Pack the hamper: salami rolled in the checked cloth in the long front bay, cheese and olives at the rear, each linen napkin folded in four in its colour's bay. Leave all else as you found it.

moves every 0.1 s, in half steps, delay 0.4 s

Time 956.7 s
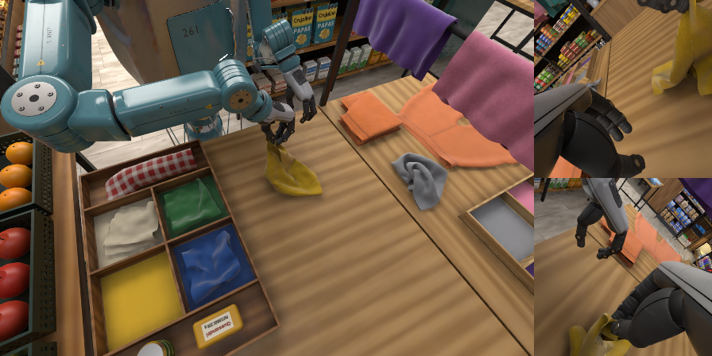C557 R509620352499600500589501545000t511542623i517553625m503552624e420573319 L529635390506600495429508570030t515476624i521430625m504431625e502629470

R546500519500490500500 L534500525500490500500 B493498476
R546500519499490498500 L533500524500490500500 B493498477
R545498517499490498500 L533500524500490500500 B493498477
R543500518500490500500 L531500525500492500500 B493498477
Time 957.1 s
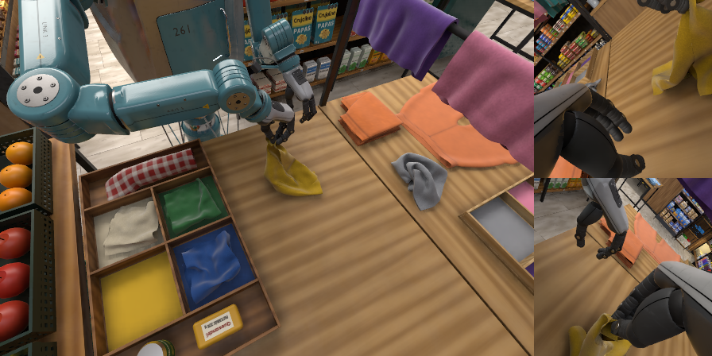C557 R509620352500600500589500545000t511542623i517553625m503552624e419573326 L529635390506600495429508570030t515476624i521430625m504431625e503629470

R543500518500492500500 L530500523499492498500 B493498478
R542500516500492500500e546492519 L530500523499490498500 B493498479
R540500515500492500500 L529500521500490500500 B493498480
R538500516500492500500 L526500520500492500500 B494498480
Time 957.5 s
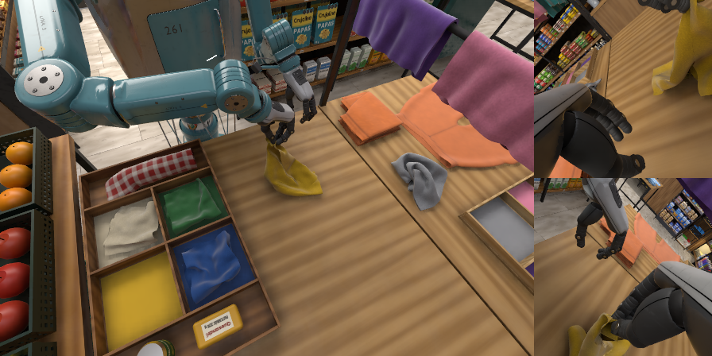C557 R509620352500600500589500545000t511542623i517553625m503552624e418573332 L529635390506600494430508570030t515476624i521430625m504431625e504629470

R537500515499492498500 L526500520502492499500 B494498481
R536500513499492498500 L525500518502492499500 B494499482
R532500515500492500500 L523500518500494500500 B495499483
R532500513500494500500 L523500518500494500500 B495499484
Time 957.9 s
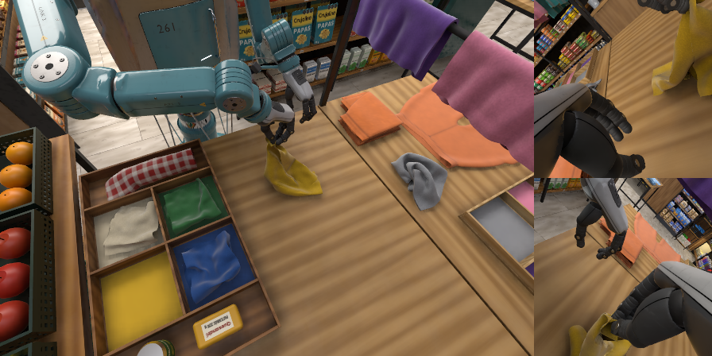C557 R509620352499600500589501545000t511542623i517553625m503552624e418572339 L529635390506600494429509570030t515476624i521430625m504431625e504628471

R530500509500494500500 L521500514500494500500 B495498485
R525498509500494500500 L518500513500494500500 B496498486
R523498510499496498500 L515500512500494500500 B496499488
R522502507497496499500 L517500511 B497500490
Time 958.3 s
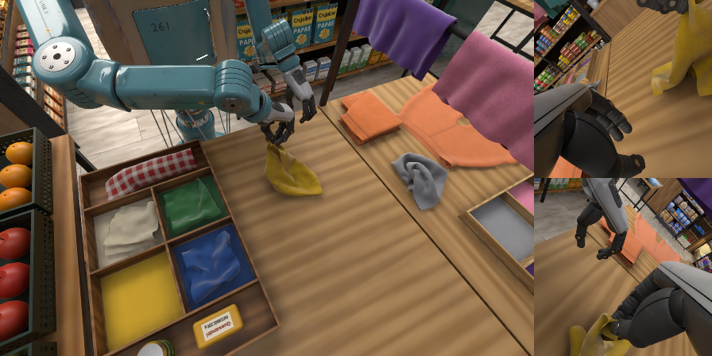C557 R509620352500600500589500545000t511542623i517553625m503552624e418572346 L529635390506600495430508571030t515476624i521430625m504431625e504628471

R518502509498496501500 L514500510500496500500 B497499491
R515500508500496500500 L511500508 B497499492
R511500503 L507500505500498500500 B498499493
R510500502500498500500 L507500505500498500500 B499500495
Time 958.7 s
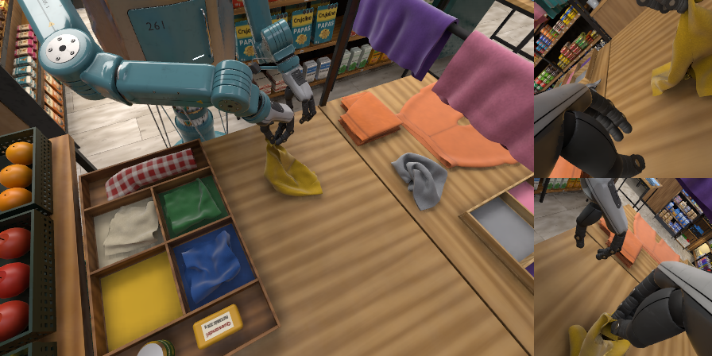C557 R509620352500600500589500545000t511542623i517553625m503552624e419572351 L529634390506600494430508571030t515476624i521430625m504431625e504627471

R508500503 B499500497
L504500503
hold
hold
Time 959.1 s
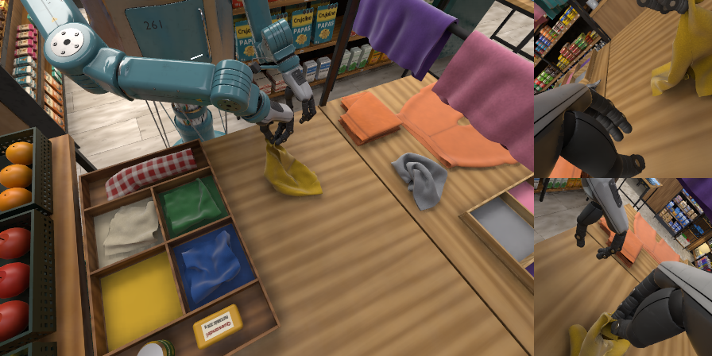C557 R509620352500600500589500545000t511542623i517553625m503552624e420571354 L529635390506600494430508571030t515476624i521430625m504431625e504627471

hold
hold
R495504503 L498500496500504500500
R490508503e486500490 L499498494500506500500
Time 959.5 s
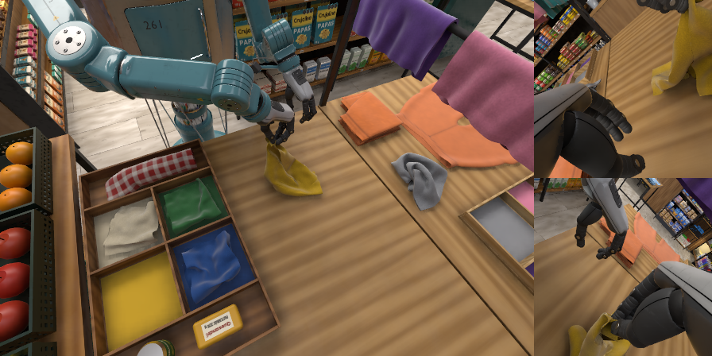C557 R509620352500600500589500545000t511542623i517553625m503552624e420571354 L529635390506600494430508571030t515476624i521430625m504431625e504627471

R484514504e478498484 L499498489500510500500
R479516507e474502484 L500498487499514498500
R477520508 L499498485497516499500
R477520508 L499498485497516499500
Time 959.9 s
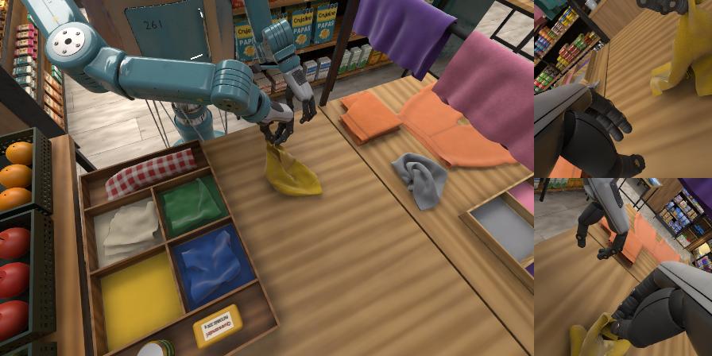C557 R508621353500600500589500545000t511542623i517553625m503552624e418571353 L529634389506600494431508572030t515476624i521430625m504431625e505627471

R477520508500502500500 L499498485500514500500
R476518506 L499498485500514500500
R474518507 L499498485497516499500
R475518508 L501498484497516499500
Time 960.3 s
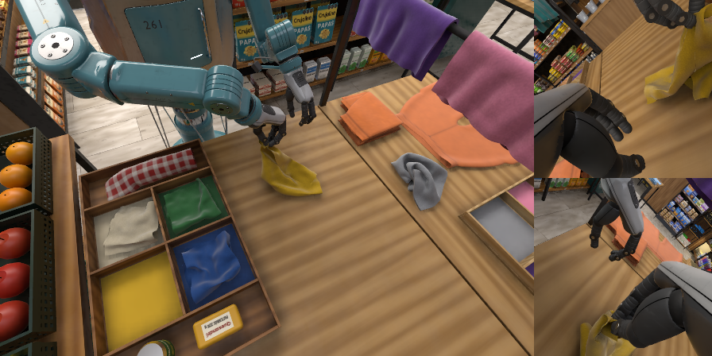C557 R503624354500600499589500545000t511542623i517553625m503552624e413573350 L529634386506600493440510579030t515476624i521430625m504431625e507626471

R477516508503500501500 L499498485498514501500
R476516506 L498498483498514501500
R477518508 L500496482499514498500
R475518508500502500500 L499498485499514498500
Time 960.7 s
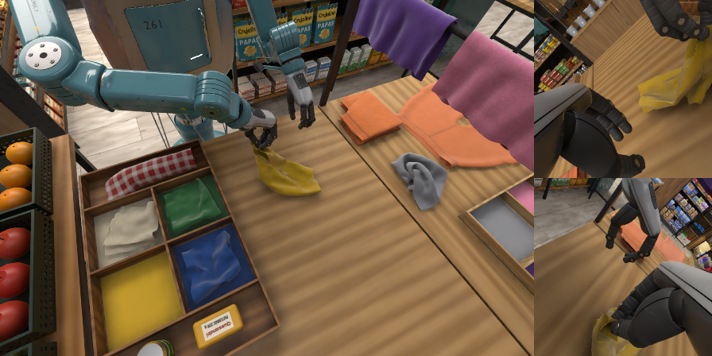C557 R498628356500600499590500544000t511542623i517553625m503552624e407575348 L528634383506599491449510585030t515476624i521430625m504431625e510625470

R475516508 L499498485498514501500
R475516508 L501498484498514501500
R475516508 L501498484497514499500
R475516508 L499498485497514499500
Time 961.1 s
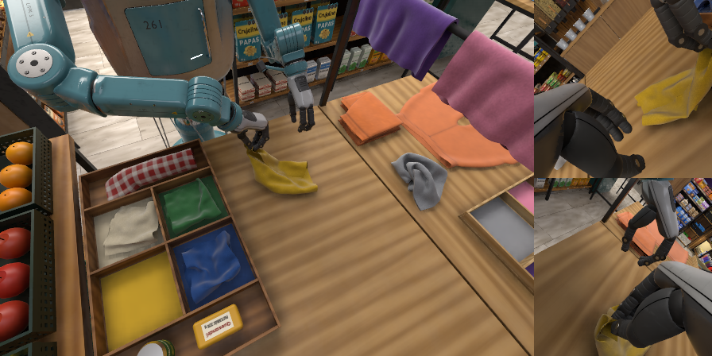C557 R493632357500600500590500543000t511542623i517553625m503552624e402578347 L528633379505599490458511590030t515476624i521430625m504431625e513624468

R474514507 L499498485500514500500
R474514507 L501498484500512500500
R474516507500502500500 L501498484497512499500
R475516508 L500498487497514499500
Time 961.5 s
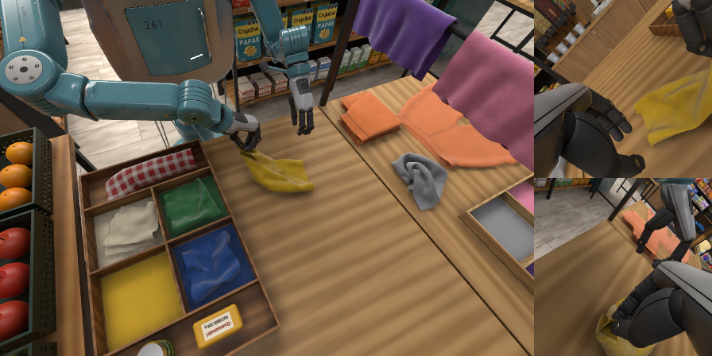C557 R488635359500600500590500543000t512542623i517553625m503552624e396580345 L528633375504599488468513594030t515476624i521430625m504431625e516623467

R481512507 L501498488497512499500
R486506503 L502500490500508500500
R492504502
hold
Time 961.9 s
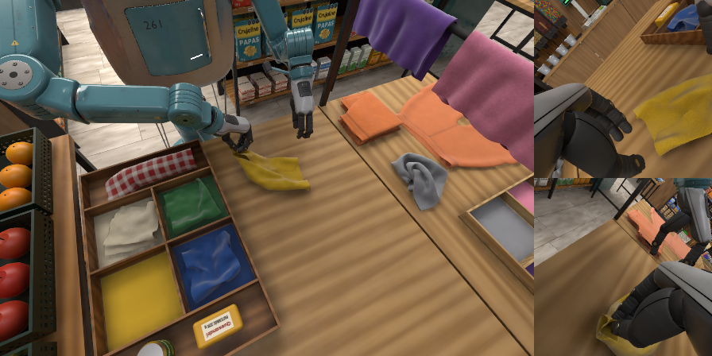C557 R482639361500600500591500542000t512542623i517553625m503552624e391582345 L528632372503599487478514597030t515476624i521430625m504431625e519622465

hold
hold
L499500498
L497504495500502500500t500495500i500505500m500504500
